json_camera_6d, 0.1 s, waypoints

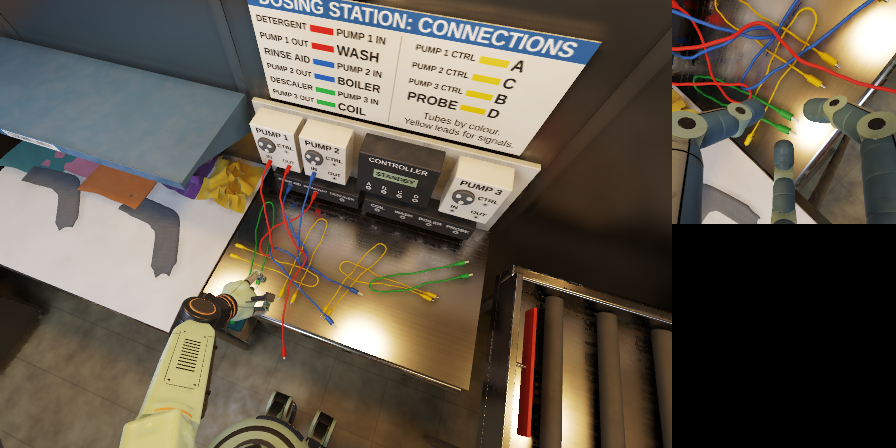R -204 174 840, 25 -5 97, -32 94 13, 36, tips 0 -26 147, 23 13 147, -22 13 147. Base. Camera 1909, -2 -48 -88
{"arm": {"position": [-0.204, 0.174, 0.840], "rotation": [0.916, 0.338, -0.215, -0.316, 0.940, 0.130], "gripper": 0.036, "thumb": [0.000, -0.026, 0.147], "index": [0.023, 0.013, 0.147], "middle": [-0.022, 0.013, 0.147]}, "base": [0.000, 0.000, 0.000]}

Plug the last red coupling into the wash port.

{"arm": {"position": [-0.203, 0.212, 0.849], "rotation": [0.823, 0.518, -0.233, -0.516, 0.853, 0.074], "gripper": 0.036, "thumb": [0.000, -0.026, 0.147], "index": [0.023, 0.013, 0.147], "middle": [-0.022, 0.013, 0.147]}, "base": [0.000, 0.000, 0.000]}
